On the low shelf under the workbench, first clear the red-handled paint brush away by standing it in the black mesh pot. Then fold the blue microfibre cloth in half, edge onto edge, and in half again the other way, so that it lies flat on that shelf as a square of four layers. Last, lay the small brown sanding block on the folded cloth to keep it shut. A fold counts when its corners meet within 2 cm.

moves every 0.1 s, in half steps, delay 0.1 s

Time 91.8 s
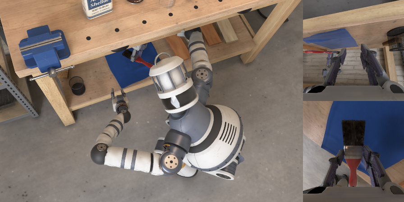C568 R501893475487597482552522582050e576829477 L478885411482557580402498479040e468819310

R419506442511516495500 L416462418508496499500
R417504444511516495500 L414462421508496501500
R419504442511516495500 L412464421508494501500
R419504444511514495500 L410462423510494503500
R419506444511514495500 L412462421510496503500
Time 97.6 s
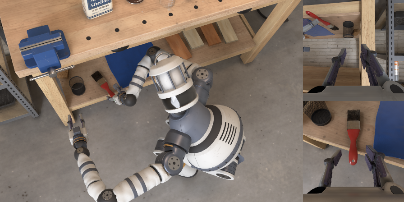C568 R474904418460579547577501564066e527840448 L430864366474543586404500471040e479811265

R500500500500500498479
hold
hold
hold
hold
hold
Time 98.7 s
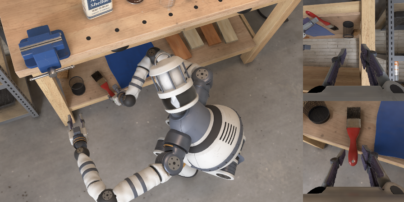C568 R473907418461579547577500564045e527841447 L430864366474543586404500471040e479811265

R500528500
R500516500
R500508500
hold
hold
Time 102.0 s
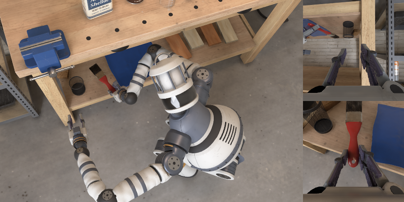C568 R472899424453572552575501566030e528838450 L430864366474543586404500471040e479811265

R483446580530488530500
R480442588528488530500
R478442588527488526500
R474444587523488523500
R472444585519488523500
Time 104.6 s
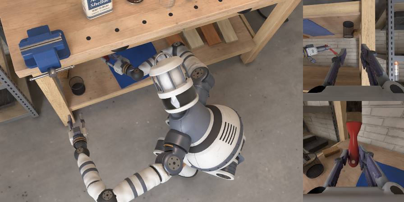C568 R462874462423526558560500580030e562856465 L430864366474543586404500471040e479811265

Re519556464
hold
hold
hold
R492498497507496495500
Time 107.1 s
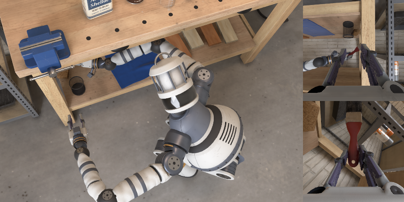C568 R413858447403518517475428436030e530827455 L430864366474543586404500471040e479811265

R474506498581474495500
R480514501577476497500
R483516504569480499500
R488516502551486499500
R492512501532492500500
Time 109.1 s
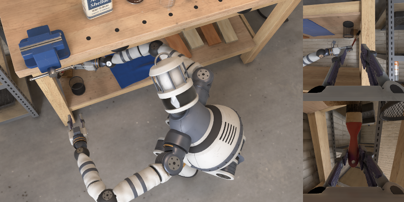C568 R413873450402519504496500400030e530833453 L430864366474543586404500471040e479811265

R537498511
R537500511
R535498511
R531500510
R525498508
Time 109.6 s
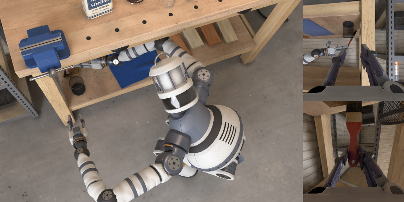C568 R422872453402519504496500400030e537830461 L430864366474543586404500471040e479811265

R516500504
hold
hold
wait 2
Re510514503
Re514534504
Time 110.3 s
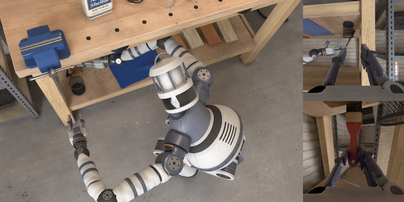C568 R425873454402519504496500400030e540829463 L430864366474543586404500471040e479811265

Re520550505
Re524552503
Re524550501
Re519550497
Re517546494
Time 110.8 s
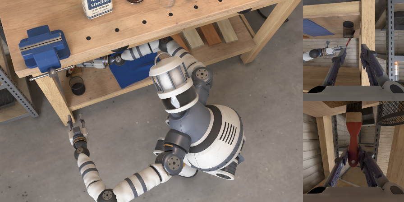C568 R425873454402519504496500400030e544839464 L430864366474543586404500471040e479811265

Re513544492
Re512542489
Re509532491
hold
hold
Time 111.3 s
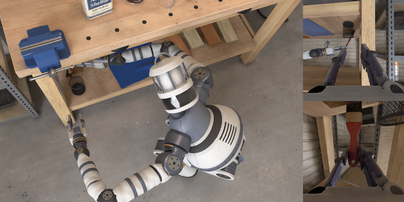C568 R425873454402519504496500400030e547848462 L430864366474543586404500471040e479811265

hold
R510500501
R522500501
R532500502
R536500503
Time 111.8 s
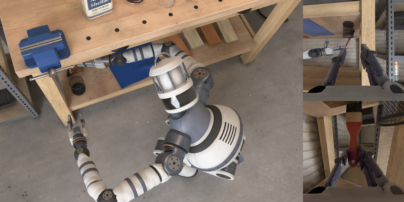C568 R427873454402519504496500400030e549849463 L430864366474543586404500471040e479811265

R538498503
R538498503
R538500503e537506513
R538500503e537504513
R538500501e537506511
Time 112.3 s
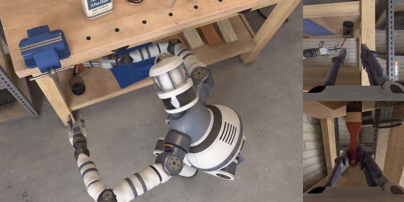C568 R436872454402519504496500400030e557849467 L430864366474543586404500471040e479811265

R538498503
R538500503
R538498503
R534496501
R526492500
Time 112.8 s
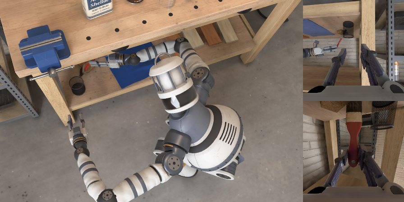C568 R446872455402519504496500400030e566849470 L430864366474543586404500471040e479811265

R516494500
hold
hold
hold
R491476495500502498500
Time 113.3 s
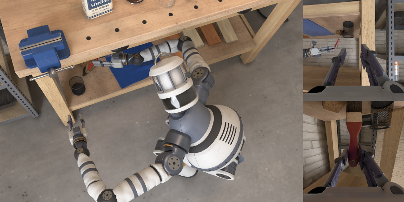C568 R449871455402519504496500400030e570848471 L430864366474543586404500471040e479811265

R483450492501504496500
R480432487501506496500
R482430485501508496500
R482424481499512496500e467462502
R485420478499516496500e462466497
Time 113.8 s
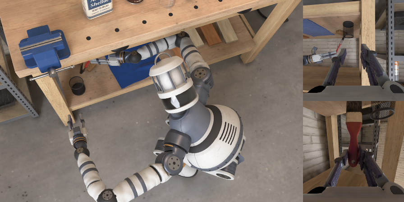C568 R446860453403521508492500400030e565840473 L430864366474543586404500471040e479811265

R486424470499516496500e457470492
R487434466501518496500e448476485
R484456453499520496500
R482480439498522498500
R481494431498522498500
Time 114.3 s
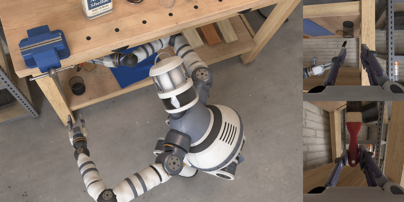C568 R443844445406526521478500402030e553833470 L430864366474543586404500471040e479811265

R482498429499522496500
R482496429497522495500
R482498429499522496500e421506429
R484498437499520496500
R489498448499516496500
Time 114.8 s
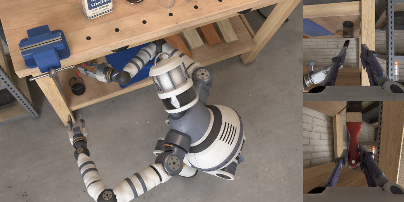C568 R438843427413530540458500409030e533834457 L430864366474543586404500471040e479811265

R494498471
hold
R498500500500500502500
R500500500
hold
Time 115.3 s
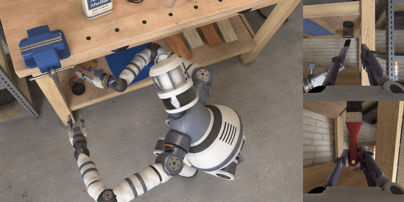C568 R436843422416531544453500412030e526834449 L430864366474543586404500471040e479811265

hold
R496514501499500496500
R489530505497500492500
R485548506495500489500
R485554508495500491500
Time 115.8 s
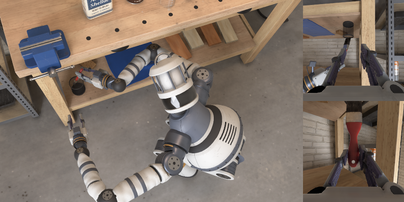C568 R435847422417534544453500412030e526834448 L430864366474543586404500471040e479811265

R487562508495500491500e503530492
R487564508495500493500
R489560507
R489554505
R494546503
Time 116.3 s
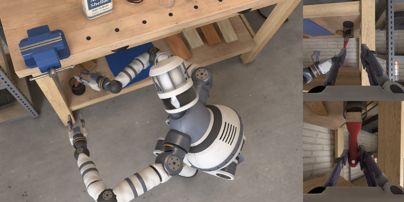C568 R432861424419540543453500412030e526840447 L430864366474543586404500471040e479811265

R496538501
R500528500502498502500
R500520500
hold
hold
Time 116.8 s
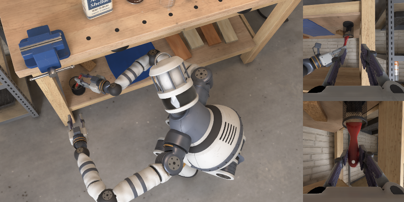C568 R431869425418539543454500411030e527844446 L430864366474543586404500471040e479811265

R500500500
hold
hold
R500500500500500500530
hold
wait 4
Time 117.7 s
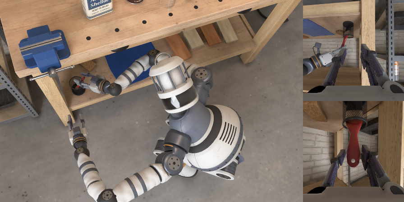C568 R431869425418539543454500411057e527844446 L430864366474543586404500471040e479811265

hold
hold
R511494495
R524488487
R548478476e509504509
R565470469498502500500
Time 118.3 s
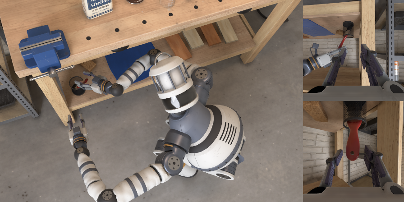C568 R434868423418539542454500411060e528844447 L430864366474543586404500471040e479811265

R578468472494506501500
R581474487486512502500
R576492521471524506500
R566510551458536508500e541532528
R560524581448546513500e554540532
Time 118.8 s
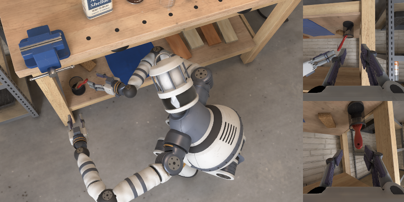C568 R452862421421543545446486417060e532845451 L430864366474543586404500471040e479811265

R554532594441552516500e562538535
R554534604439556518500e568534536
R554536604439558520500e570532532
R554534604441560520500e569528528
R555534602443562520500e566510531
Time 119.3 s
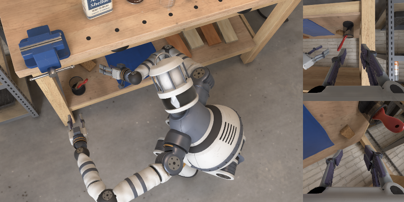C568 R465869441434555551425449458060e548854460 L430864366474543586404500471040e479811265

R554530604446566523500e561480541
R555526602448566523500e560460547
R554522604448568523500e560450547
R555522602450570525500e561450541
R556520605452572526500e558460530
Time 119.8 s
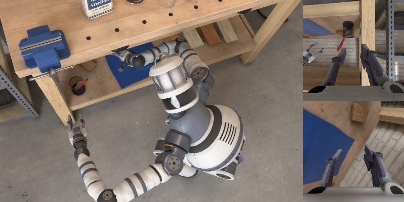C568 R478876466450568554434430527060e564849469 L430864366474543586404500471040e479811265

R555520602454572526500e555458526
R555522602454574524500e552462521
R555522602458576527500e544464516
R557522601460578525500
R557524601462578525500e533474509
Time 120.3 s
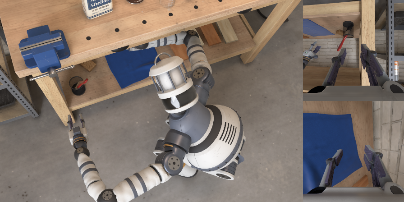C568 R493882494468581550491445583060e577839475 L430864366474543586404500471040e479811265

R555526600464578523500
R555524602466580524500
R553526598469580522500e504488503
R553526598471582522500e494494501
R550524594475578519500
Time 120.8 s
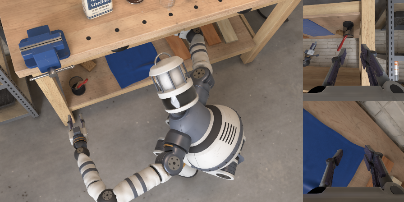C568 R506888519482590540557476578060e581835477 L430864366474543586404500471040e479811265

R545522581479570517500
R532516559486550512500
R519510537491532507500
R508504517
R501502506500504500500
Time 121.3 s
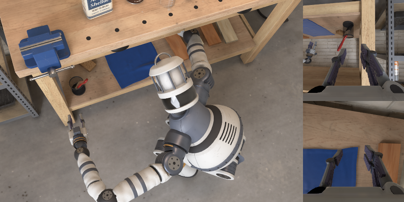C568 R515893534489594532588495546060e577836476 L430864366474543586404500471040e479811265

hold
hold
hold
R500514500502500498495
R500532498
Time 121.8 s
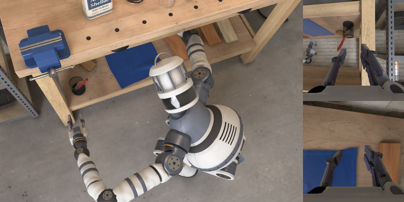C568 R515893535489594533589494546060e576836476 L430864366474543586404500471040e479811265

R501554496
R501568496500502500505
R500564498
R500552498
R500534498
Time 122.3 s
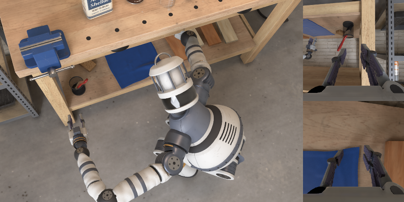C568 R515906534490594533589493545055e574840475 L430864366474543586404500471040e479811265

R500522500
hold
hold
hold
R500500500
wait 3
R500502500
R500504500
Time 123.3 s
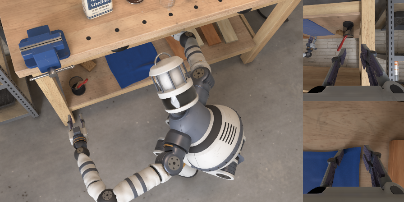C568 R515910534490594534589493545055e573842474 L430864366474543586404500471040e479811265

R500506500
R500506498
R500506500
R500506500
hold
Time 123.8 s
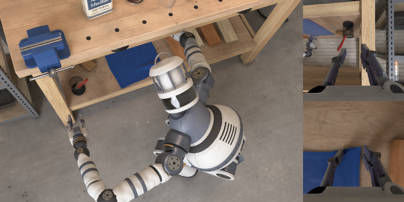C568 R515911534490594534589494545055e573842474 L430864366474543586404500471040e479811265

hold
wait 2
R502504500502500498460
R502504500502500498460
R502504500500500498460
hold
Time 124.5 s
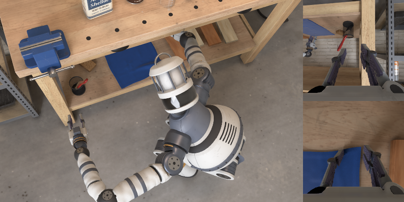C568 R515911534490593534589493545055e573842474 L430864366474543586404500471040e479811265

hold
hold
hold
hold
R502506500500500498460
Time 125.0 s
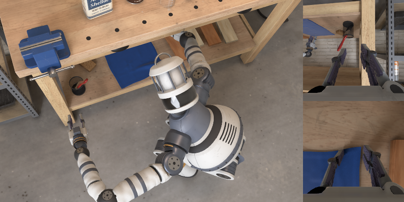C568 R515911534490594534589494545048e573842474 L430864366474543586404500471040e479811265

R502506500500500498490
R500504500500500500495
hold
hold
hold
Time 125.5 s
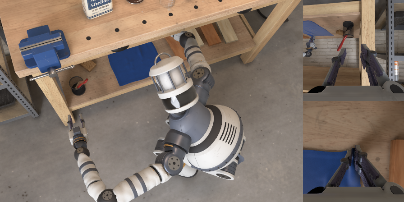C568 R515911534490594534589493545007e573843474 L430864366474543586404500471040e479811265

hold
R498506500
hold
hold
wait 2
R496494497
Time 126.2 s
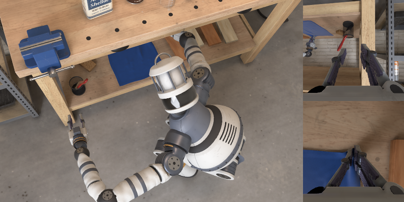C568 R515911534490594534589493545005e573843474 L430864366474543586404500471040e479811265

R491482495502500500500
R483464492
R474450486504498501500
R466442481504498503500
R461444478506500503500
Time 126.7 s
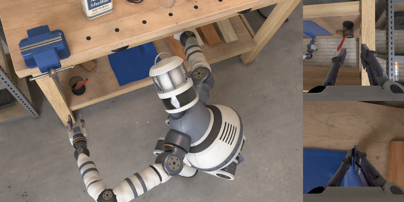C568 R511904532490593536589493545004e573840475 L430864366474543586404500471040e479811265

R455448476506500501500
R451452473506500501500
R450454471506498503500
R450458471506498503500
R448464471508500501500
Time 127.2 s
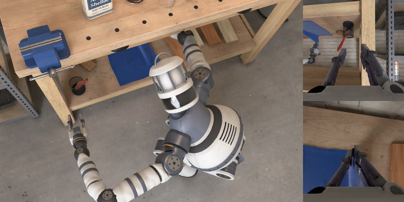C568 R500891525487591540589492546004e569837475 L430864366474543586404500471040e479811265

R444472468508500503500
R442482466508500503500
R444488466508498503500
R453494473508498501500
R468496481
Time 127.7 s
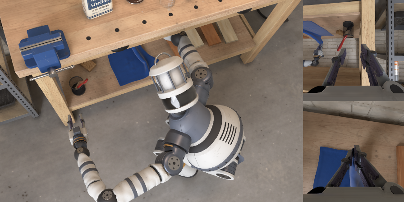C568 R486886518486588546589491545004e560836473 L430864366474543586404500471040e479811265

R485498492502500502500
hold
hold
hold
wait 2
R490510497504502501500
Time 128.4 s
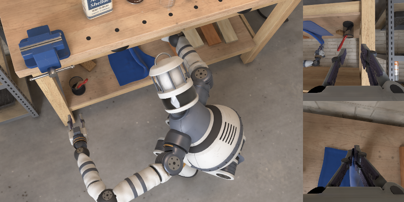C568 R483885516485587547589491545004e558837472 L430864366474543586404500471040e479811265

R479522491508506501500
R464536485510508501500
R456542482512510504500
R452548481512508504500
R456550482510506503500
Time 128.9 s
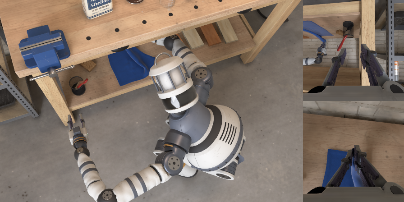C568 R476892513486584553591490540004e551839468 L430864366474543586404500471040e479811265

R462550483
R466546485504502503500
R475544489
R483540492
R491532495
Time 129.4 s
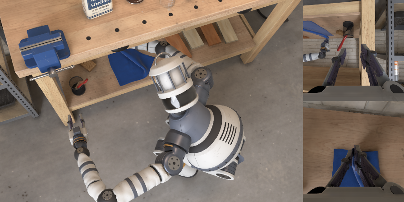C568 R468904510487581556592489537004e540844459 L430864366474543586404500471040e479811265

R494524497
hold
R500506500
hold
hold
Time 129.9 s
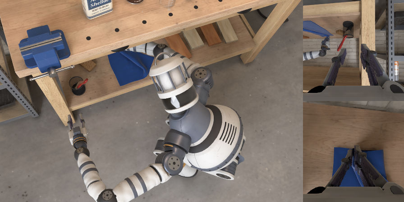C568 R467908510486581557592489537004e537846456 L430864366474543586404500471040e479811265

hold
R500500500500500500540
R500500500500500500540
R500500500500500500540
R500500500500502500540
R500500500500502500540
hold
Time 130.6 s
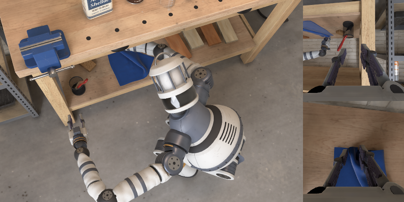C568 R467908510487581557592489537045e537846456 L430864366474543586404500471040e479811265

hold
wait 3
R498490500500500500495
R496478499
R494458497
R493446495500500498505e505484509
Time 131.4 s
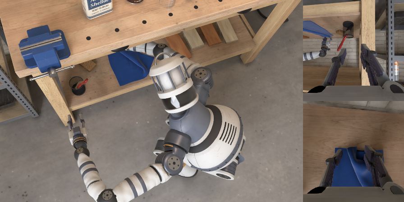C568 R467907510487581557592489537061e537845456 L430864366474543586404500471040e479811265

R499440492498498498500e512486516
R514450488496496497500
R542468475492490497500
R568488463487484494500
R591500454483480492500
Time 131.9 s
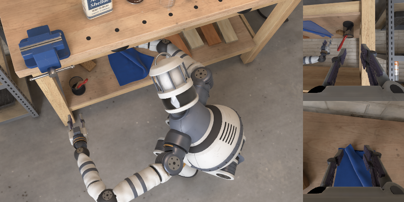C568 R468895507486582555591489539056e544842462 L430864366474543586404500471040e479811265

R598506451481478489500
R602510449481478489500
R600510449479480489500
R602510449479480489500
R602510449479478489500
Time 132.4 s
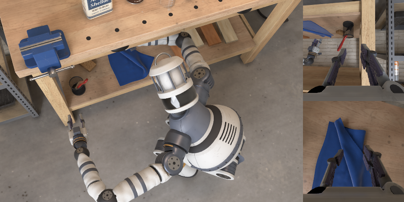C568 R492895494482590541582490557056e569841474 L430864366474543586404500471040e479811265

R602510449479478489500
R593508452481480489500
R576506462485484490500
R552506473489490492500
R526504485492494497500
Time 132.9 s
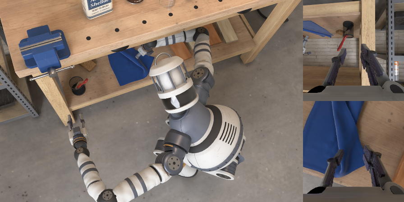C568 R514897482483595525570494571056e590833477 L430864366474543586404500471040e479811265

hold
hold
hold
hold
R501502504500494500500
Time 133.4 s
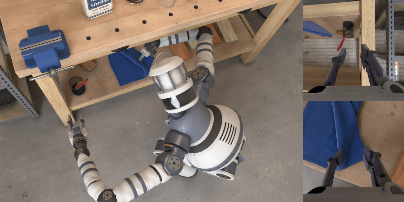C568 R518897481484596521568495573056e593831477 L430864366474543586404500471040e479811265

R505508507502486500500
R513514512504476503500
R516518514503468505500
R518520517505464507500
R516522516505464507500
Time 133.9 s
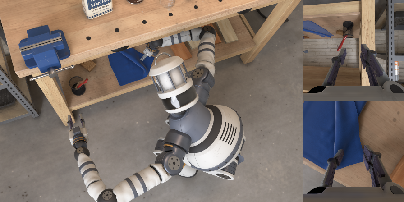C568 R519899483479596521557495582056e597829476 L430864366474543586404500471040e479811265

R516522514505464507500
R516524514503468505500
R513530510502478502500
R505536505502488502500
R502534500
